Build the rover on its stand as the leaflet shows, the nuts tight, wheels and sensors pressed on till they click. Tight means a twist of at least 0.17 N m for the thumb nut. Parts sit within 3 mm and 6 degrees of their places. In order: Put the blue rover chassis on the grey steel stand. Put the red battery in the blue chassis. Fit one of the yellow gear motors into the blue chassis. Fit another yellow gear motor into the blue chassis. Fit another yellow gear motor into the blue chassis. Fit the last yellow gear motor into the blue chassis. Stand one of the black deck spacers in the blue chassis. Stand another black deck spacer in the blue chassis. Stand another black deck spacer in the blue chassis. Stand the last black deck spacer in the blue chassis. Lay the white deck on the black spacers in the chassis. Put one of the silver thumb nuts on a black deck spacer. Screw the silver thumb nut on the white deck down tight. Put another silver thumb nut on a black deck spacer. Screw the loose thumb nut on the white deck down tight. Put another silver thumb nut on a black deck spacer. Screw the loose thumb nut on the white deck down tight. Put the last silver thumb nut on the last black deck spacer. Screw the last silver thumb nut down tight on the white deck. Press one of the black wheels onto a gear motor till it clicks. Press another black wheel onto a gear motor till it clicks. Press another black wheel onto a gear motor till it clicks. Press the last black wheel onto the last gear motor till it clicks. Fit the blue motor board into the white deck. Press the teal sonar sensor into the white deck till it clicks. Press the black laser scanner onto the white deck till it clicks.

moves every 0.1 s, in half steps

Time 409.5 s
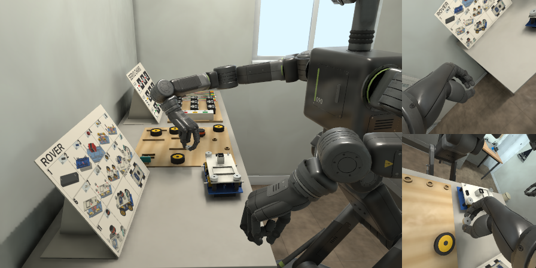C522 R489610503499600499588501452016t515532625i523564625m506563625r490543556l478542551e525558559 L530596364500600500597500477005t515463624i524444625m506443625r490460566l478461560e630540342

R564480491500414497500e489484473
R564482488502414499500e488470474
R566484487500414500500e487448480
R566484487500416500500e486428475
R568484490502416499500e489426473
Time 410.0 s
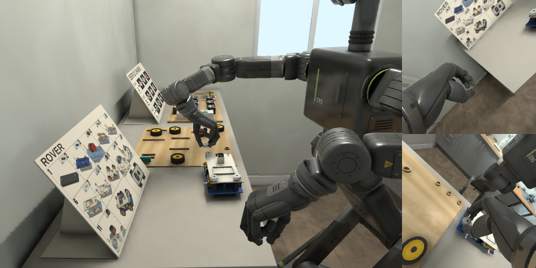C522 R505606500499600499597501524016t515532625i523564625m506563625r490543556l478542551e522548554 L530596364500600500597500477005t515463624i524444625m506443625r490460566l478461560e630540342

R570486489502416499500e492436470
R574492488502416499500e494456469
R576496487500416500500e495458464
R570506489500424500500e496466465
R555522493502436499500e496486465
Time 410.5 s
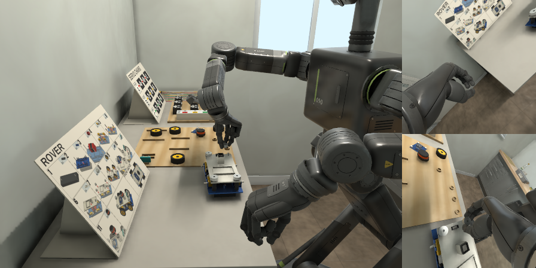C522 R522606496499600500559501581016t515532625i523564625m506563625r490543556l478542551e521535546 L531596364500600500597500477005t515463624i524444625m506443625r490460566l478461560e630540342

R535524496500456497500
R514514499499476498500
hold
R500498503500500500500
hold
hold
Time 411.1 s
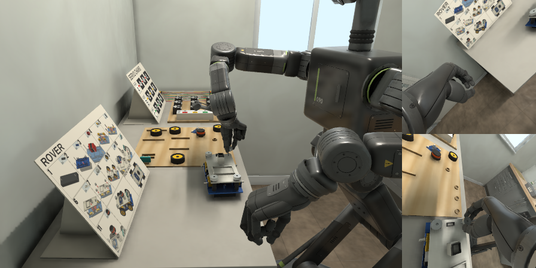C522 R525609496500600500546500589016t515532625i523564625m506563625r490543556l478542551e521536543 L530596364500600500597500477005t515463624i524444625m506443625r490460566l478461560e629539342

R498504501
R495508504501500502500
hold
R500504503
R501506502
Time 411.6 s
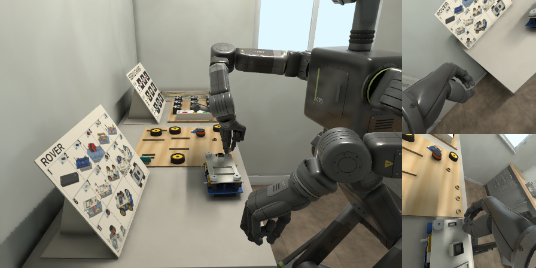C522 R524610496500600500546500589016t515532625i523564625m506563625r490543556l478542551e520536543 L530596364500600500597500477005t515463624i524444625m506443625r490460566l478461560e630539342

R501508502
R501510502
R501510502
R502508503
hold
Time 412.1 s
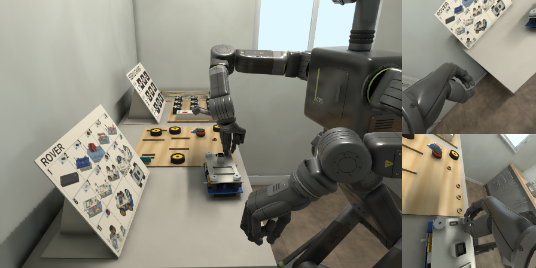C522 R524613496500600500546500589016t515532625i523564625m506563625r490543556l478542551e520538542 L530596364500600500597500477005t515463624i524444625m506443625r490460566l478461560e630539342

hold
R500498503500524500500t501514496i499493498m500495498
R501494504500550500500t501514495i499492498m500494498e502502519
R501496504500582500500
R501496504500602500500e508510550
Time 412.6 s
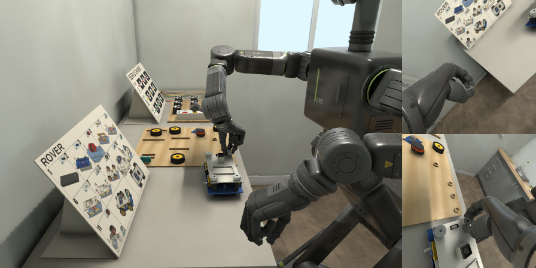C522 R524613496500600501571500571016t514532624i524563625m506563625r490543556l478542551e521539546 L530596364500600500597500477005t515463624i524444625m506443625r490460566l478461560e630540342

R501496504498616501500i499493498
R501496504498618501500e520506578
R501496504498620501500
R501496504498620501500e535498594
R502496503498622501500
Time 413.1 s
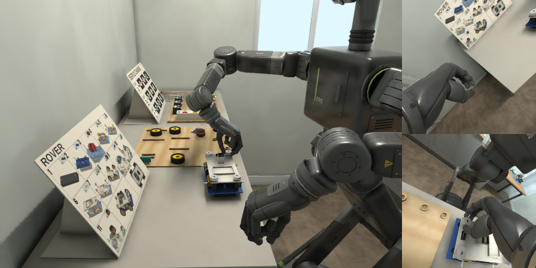C522 R524613496499600501598501478016t514532624i524563625m506563625r490543556l478542551e526541565 L530596364500600500597500477005t515463624i524444625m506443625r490460566l478461560e630539342

R502496503498620501500e550494598
R502496503498618501500
R502496503498616501500e556480583
R501496502497602502500 Le500494500
R501496502497586502500t503514496
